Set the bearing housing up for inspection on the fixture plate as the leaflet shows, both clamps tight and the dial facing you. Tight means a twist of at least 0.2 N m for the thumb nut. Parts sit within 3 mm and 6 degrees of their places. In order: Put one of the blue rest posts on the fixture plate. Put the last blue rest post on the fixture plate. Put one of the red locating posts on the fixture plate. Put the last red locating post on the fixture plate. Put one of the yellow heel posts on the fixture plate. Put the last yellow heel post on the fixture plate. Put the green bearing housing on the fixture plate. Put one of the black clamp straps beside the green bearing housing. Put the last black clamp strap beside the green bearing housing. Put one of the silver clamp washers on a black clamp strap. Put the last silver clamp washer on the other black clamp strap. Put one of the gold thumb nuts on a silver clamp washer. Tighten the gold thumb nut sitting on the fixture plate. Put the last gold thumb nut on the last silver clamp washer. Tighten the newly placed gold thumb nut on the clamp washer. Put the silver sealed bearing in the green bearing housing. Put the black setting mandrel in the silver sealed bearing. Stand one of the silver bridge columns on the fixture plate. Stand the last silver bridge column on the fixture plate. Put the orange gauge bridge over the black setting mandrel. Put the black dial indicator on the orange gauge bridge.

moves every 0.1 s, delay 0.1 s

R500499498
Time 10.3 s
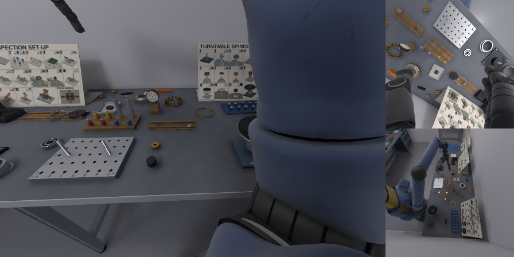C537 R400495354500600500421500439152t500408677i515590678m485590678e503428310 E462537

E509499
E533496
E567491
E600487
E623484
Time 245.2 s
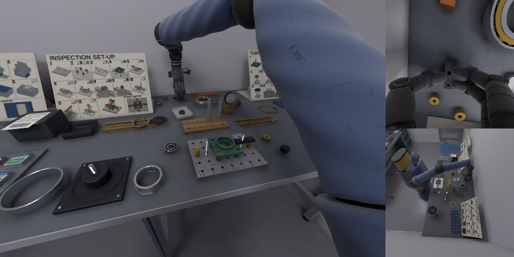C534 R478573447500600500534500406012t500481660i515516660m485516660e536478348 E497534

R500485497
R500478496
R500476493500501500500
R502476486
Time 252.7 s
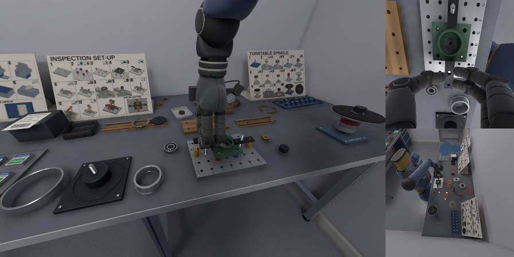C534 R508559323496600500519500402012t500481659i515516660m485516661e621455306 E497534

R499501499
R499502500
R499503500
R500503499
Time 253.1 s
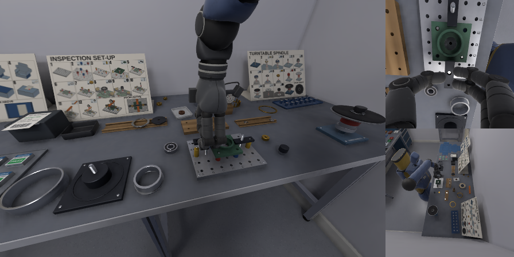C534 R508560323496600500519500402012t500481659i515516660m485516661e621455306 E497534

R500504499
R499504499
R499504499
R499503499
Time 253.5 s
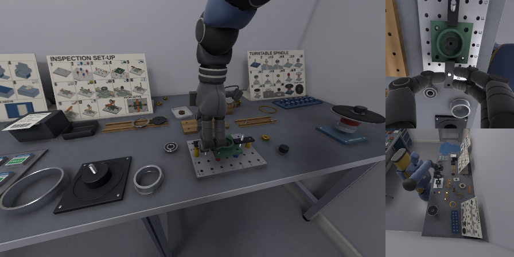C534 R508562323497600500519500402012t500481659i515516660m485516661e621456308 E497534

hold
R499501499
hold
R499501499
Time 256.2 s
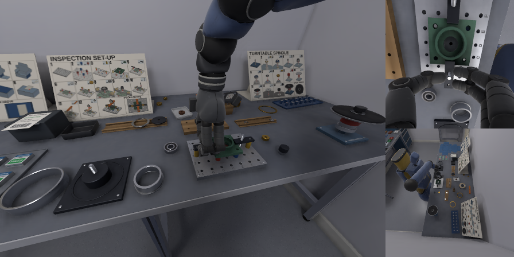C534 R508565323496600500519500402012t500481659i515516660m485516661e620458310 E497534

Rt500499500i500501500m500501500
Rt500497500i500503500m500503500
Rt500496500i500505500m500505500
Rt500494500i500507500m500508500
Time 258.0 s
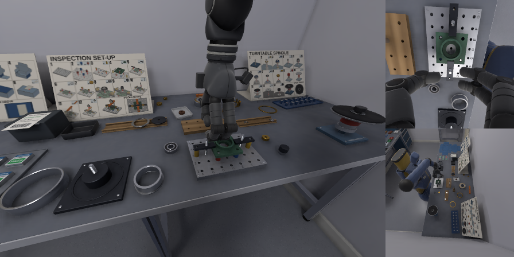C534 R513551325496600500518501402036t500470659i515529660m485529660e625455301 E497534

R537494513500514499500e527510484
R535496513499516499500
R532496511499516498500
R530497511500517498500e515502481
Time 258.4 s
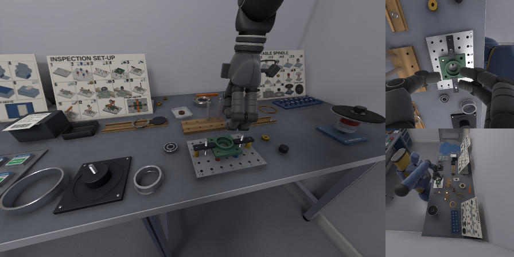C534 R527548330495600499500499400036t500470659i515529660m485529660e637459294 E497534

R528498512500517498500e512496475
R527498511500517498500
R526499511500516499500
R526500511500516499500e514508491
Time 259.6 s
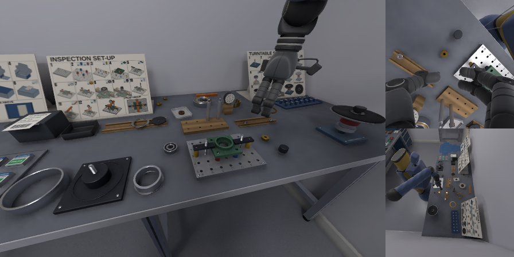C534 R561549348496600498431496427036t500470659i515529660m485528660e650464280 E497534

R520503518500516499500
R520503518500516499500e506508502
R520504519500516500500
R521504520500517500500e505507501
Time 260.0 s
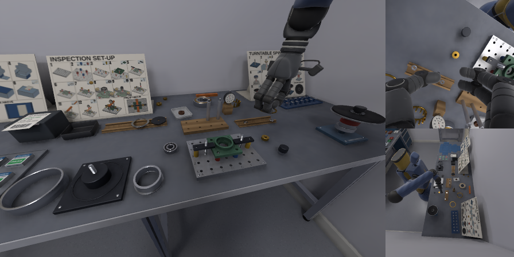C534 R570551356496600498416495446036t500470659i515529660m485528660e653467281 E497534

R523505522500517499500
R524503523500516499500e502503501
R527504524500516500500e503504500
R529505525500515500500
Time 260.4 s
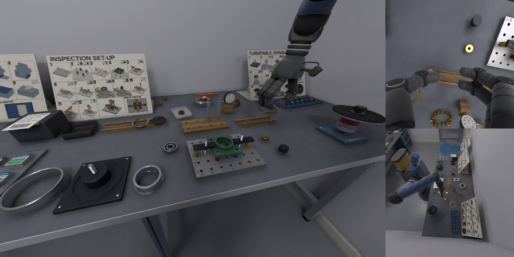C534 R579553364495600498406494465036t500470659i515529660m485528660e654469282 E497534

R528510524501510499500e505508505
R525514523501504499500
R517518515
R510521508
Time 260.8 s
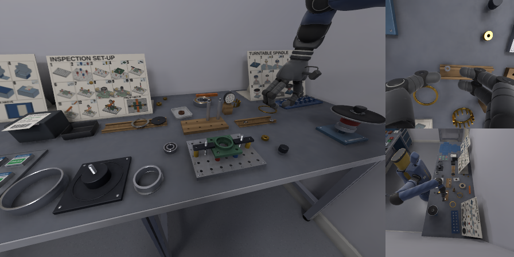C534 R592558375494600498402494480036t500470659i515529660m485528660e655472284 E497534

R504521502e507512504
R500517500
R498512499
R498508499
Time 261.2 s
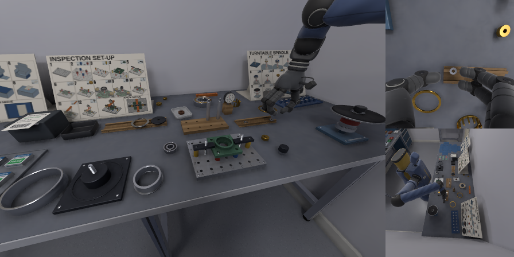C534 R594567377495600498402495480036t500470659i515529660m485528660e658476286 E497534

R499504499
hold
hold
hold
hold
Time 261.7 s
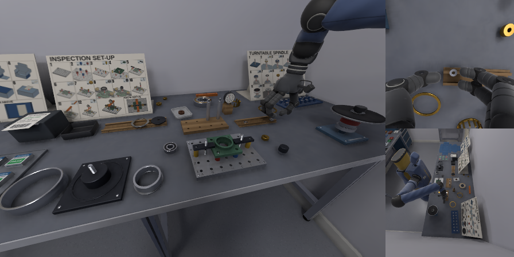C534 R594569377495600499402495480036t500470659i515529660m485528660e659478286 E497534

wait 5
R499502500
R499505501
R499506501
R498506500
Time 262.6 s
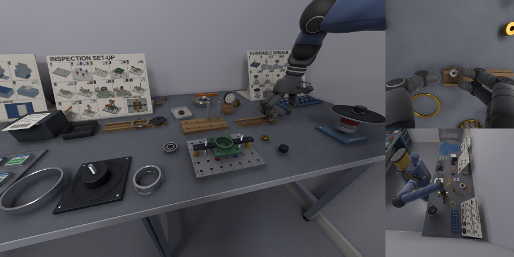C534 R594571377495600499402495480036t500470659i515529660m485528660e659478287 E497534

R498506500
R499505500
R499505500
R499504500e501502501
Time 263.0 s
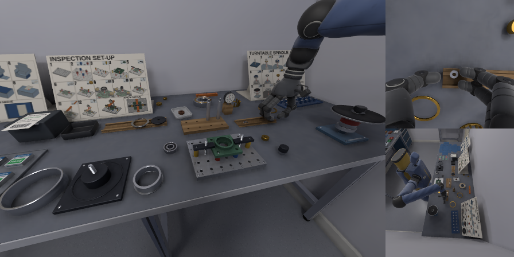C534 R593574378495600499402495480036t500470659i515529660m485528660e659480288 E497534

R499502500
R498499499
hold
hold
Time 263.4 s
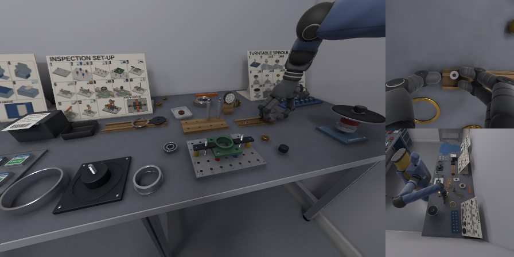C534 R593575378495600499402495480036t500470659i515529660m485528660e659480288 E497534

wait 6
R499500499
hold
R499501499
R499501499
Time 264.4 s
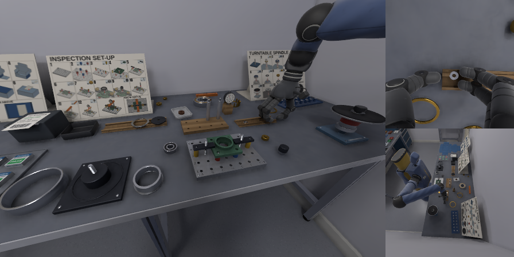C534 R593575378495600499402495480036t500470659i515529660m485528660e659480288 E497534

R500501499
R500501499
R499501498
R499501498
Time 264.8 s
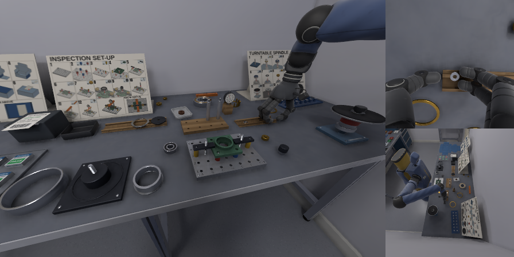C534 R593577378495600499402495480036t500470659i515529660m485528660e660481289 E497534

hold
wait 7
R500498500
R502498501
R503498501
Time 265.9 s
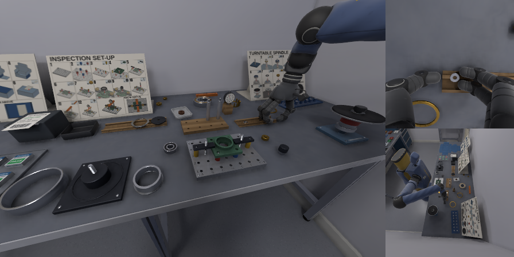C534 R593577378495600499402495480036t500470659i515529660m485528660e660481289 E497534

R503499500
R502499500
R502498500
R502498499
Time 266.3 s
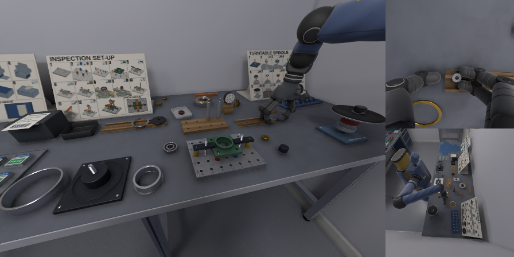C534 R595577378495600499402495480036t500470659i515529660m485528660e660481288 E497534

R502499499
hold
hold
Rt500505500i500496500m500496500
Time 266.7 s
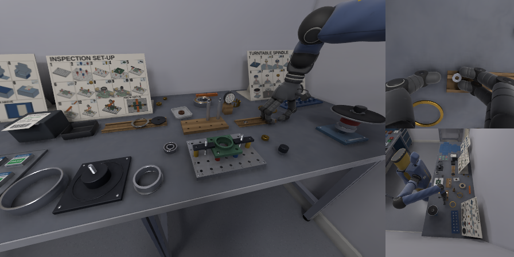C534 R596577378495600499402495480036t500470659i515529660m485528660e661482288 E497534

Rt500506500i500495500m500495500
Ri500495500m500495500
Rt500503500i500495500m500495500
Rt500502500i500495500m500495500
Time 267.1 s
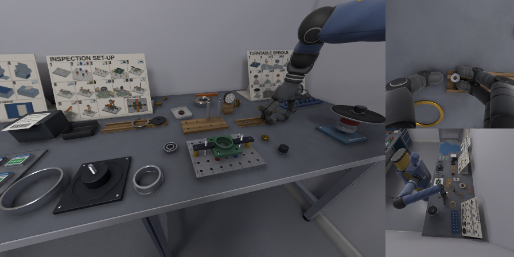C534 R596577378495600499402495480028t500475659i515525660m485525660e661482288 E497534

Rt500502500i500495500m500495500
Rt500503500i500495500m500495500
Rt500504500i500495500m500495500
Ri500495500m500495500
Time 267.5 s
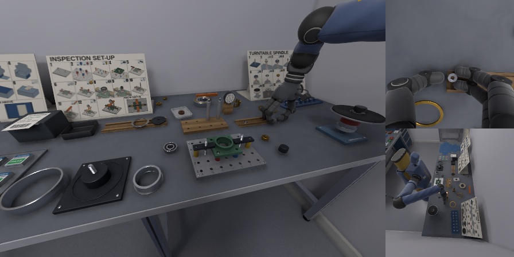C534 R596577378495600499402495480020t500477659i515520660m485519660e661482288 E497534

Rt500504499i500495500m500495500
Rt500504499i500495500m500495500
Rt500499500i500499500m500498500
Rt500501499i500499499m500499499
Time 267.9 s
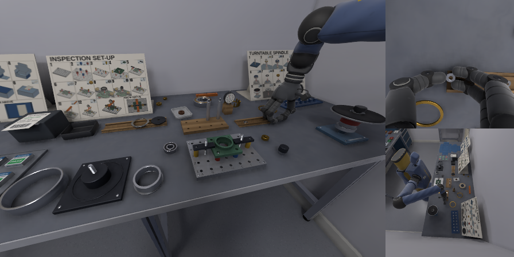C534 R596577378495600499402495480010t500481659i515514660m485514660e661482288 E497534

Rt500502498
Rt500504498i500498499m500498499
hold
hold
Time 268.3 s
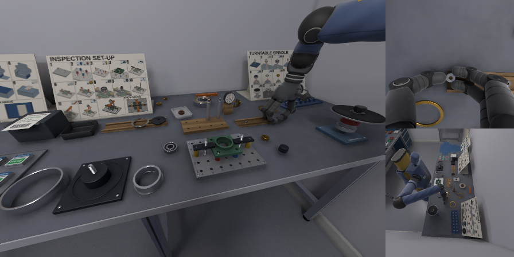C534 R596577378495600499402495480009t500482658i515514660m485513660e661482288 E497534

hold
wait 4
R499493499
R500486500
R499479499e496491496
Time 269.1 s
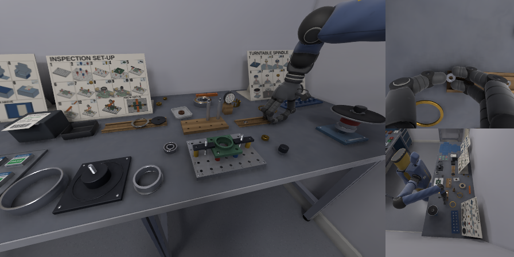C534 R596576378495600499402495480009t500482658i515514660m485513660e660481288 E497534

R499474498
R498469498
R496466497
R490468492e491486494
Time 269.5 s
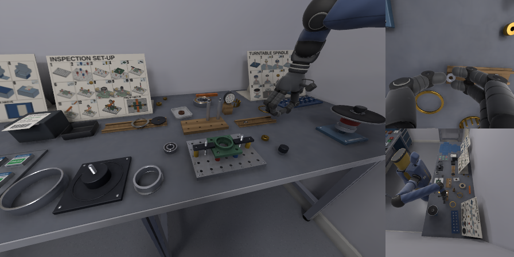C534 R596568378495600499402495480009t500482658i515514660m485513660e658477286 E497534

R484472487
R478480482e493488494
R474488480
R473493479t500502500m500497498
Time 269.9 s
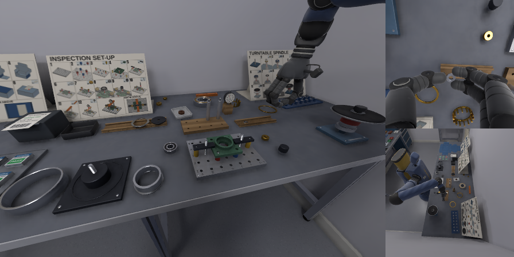C534 R590555373495600499402495480009t500482658i515514660m485513660e655471283 E497534

R473496479
R473496478e499497498
R472496478
R472496477
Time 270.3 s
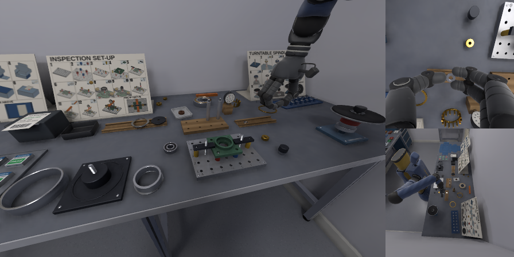C534 R579554365495600499402495480009t500482659i515513660m485513659e653469282 E497534

R472497477e498498498
R473496478
R473495478
R473494478
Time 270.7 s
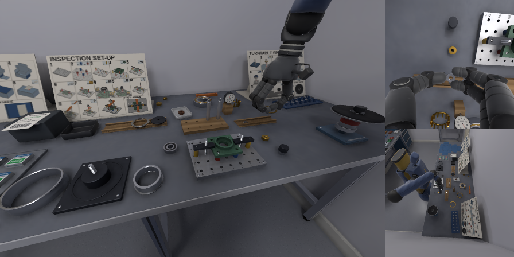C534 R567553356496600499402496480009t500482659i515513660m485513659e651466281 E497534

R472495478e496495500
R472495478
R471495478
R471497478e494496502
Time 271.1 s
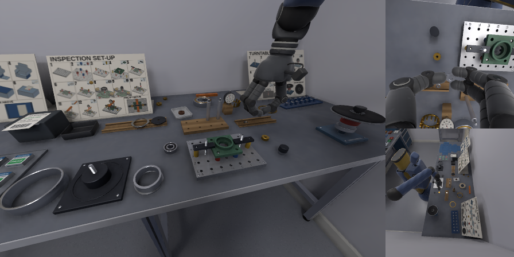C534 R556551347496600499402496480009t500482659i515513660m485513659e648463281 E497534

R471497479
R470497479
R470498481e492495505
R470498483
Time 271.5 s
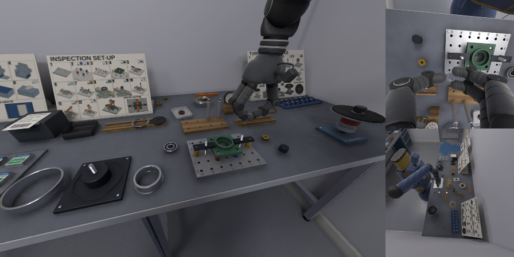C534 R544550339496600499402496480009t500482659i515513660m485513659e644459283 E497534

R469497485i500498499m500498500
R468498486e486493510
R467498487499501501500
R466498488
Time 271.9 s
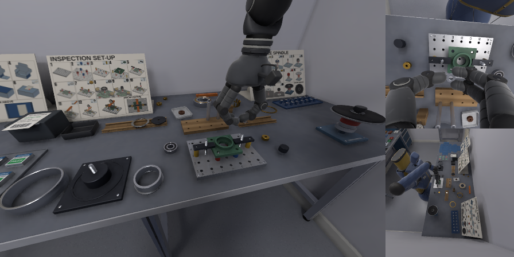C534 R531550332496600499402496480009t500482659i515513660m485513660e637455286 E497534

R466499488e485500519
R466500488e486505526
R468503489
R474510491
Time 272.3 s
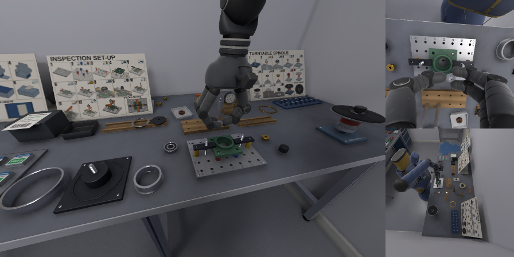C534 R517550327496600499402495481009t500482659i515513660m485513660e628452294 E497534

R482516493
R491518496
R497517499
R499512499
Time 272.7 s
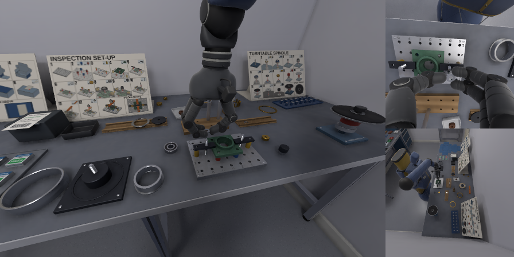C534 R510556325496600499402495481009t500482659i515513660m485513660e622453302 E497534

R500508499
hold
hold
hold
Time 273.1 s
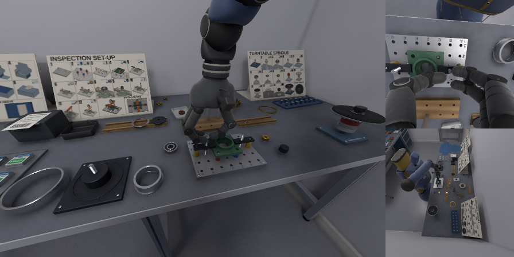C534 R510560325495600498402495481009t500482659i515513660m485513660e623455304 E497534

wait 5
R499500497
R500501496
R501502496
R500502496
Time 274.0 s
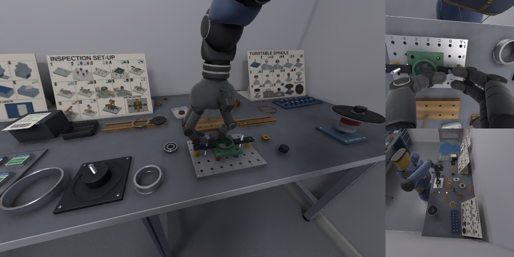C534 R510560324495600498402495480009t500482659i515513660m485513660e623456304 E497534

Re502500498
hold
hold
hold
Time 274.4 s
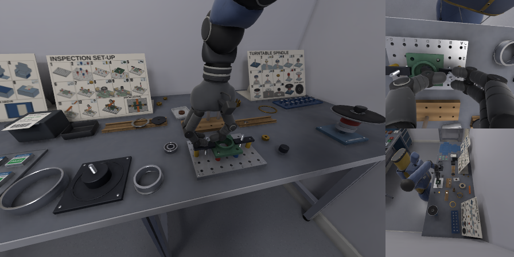C534 R510561323495600499402495480009t500482659i515513660m485513660e623455304 E497534

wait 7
R500499500
R500500500
R499501500
hold
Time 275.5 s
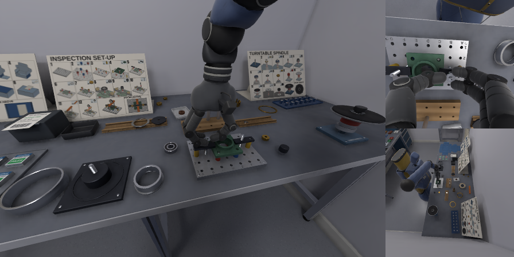C534 R510561324495600498402494481009t500482659i515513660m485513660e623455304 E497534

R499501499
R499501499
R499501499
R499501499
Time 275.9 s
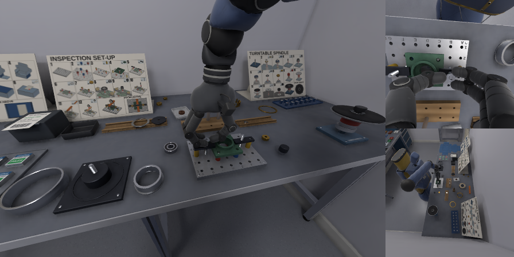C534 R510562324495600498402494481009t500482659i515513660m485513660e623456304 E497534

R499501499
R499502499
hold
R499501499
